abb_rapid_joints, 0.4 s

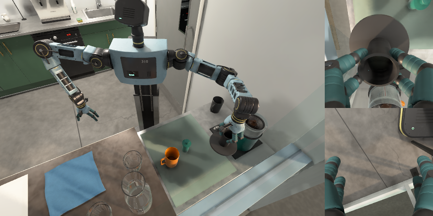R joints 2 108 -71 129 -134 27 144, 168 -418 24, 0 0 -100, 0 100 0, 112, tips 19 -66 131, 19 66 131, -19 66 131, -19 -66 131. L joints 64 69 -46 85 78 -108 38, 480 457 298, 1 0 -100, -89 -46 -1, 30, tips 20 23 130, 19 -24 131, -19 -23 131, -19 24 131. Torso joints 830. Base. Camera 894 133 965, -66 0 -75, -1 100 1
T_ROB_R: MoveAbsJ [1.6,108.0,-71.4,129.0,-134.3,27.3,143.8], vmax, fine, tool0;
T_ROB_R: g_MoveTo 111.7;
T_ROB_R: Set_thumb [18.6,-65.9,131.1];
T_ROB_R: Set_index [18.6,65.9,131.1];
T_ROB_R: Set_middle [-18.6,65.8,131.2];
T_ROB_R: Set_ring [-18.6,-65.8,131.2];
T_ROB_L: MoveAbsJ [63.7,68.6,-45.8,84.7,78.3,-107.8,38.0], vmax, fine, tool0;
T_ROB_L: g_MoveTo 30.4;
T_ROB_L: Set_thumb [19.5,22.6,129.7];
T_ROB_L: Set_index [18.6,-24.0,130.7];
T_ROB_L: Set_middle [-18.6,-23.4,131.0];
T_ROB_L: Set_ring [-18.6,23.6,130.6];
Set_torso [830.2];
Set_base [0.0,0.0,0.0];

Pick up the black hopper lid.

T_ROB_R: MoveAbsJ [1.6,107.9,-71.3,129.0,-134.3,27.4,143.8], vmax, fine, tool0;
T_ROB_R: Set_thumb [18.6,-65.8,131.2];
T_ROB_R: Set_index [18.6,65.7,131.2];
T_ROB_R: Set_middle [-18.6,65.7,131.2];
T_ROB_R: Set_ring [-18.6,-65.7,131.2];
T_ROB_L: MoveAbsJ [63.0,81.6,-41.9,81.8,82.7,-110.3,24.7], vmax, fine, tool0;
T_ROB_L: g_MoveTo 15.8;
T_ROB_L: Set_thumb [18.3,-7.8,115.1];
T_ROB_L: Set_index [18.6,20.8,101.8];
T_ROB_L: Set_middle [-18.6,21.3,101.1];
T_ROB_L: Set_ring [-18.6,-20.9,101.9];
Set_base [-0.1,0.2,0.0];
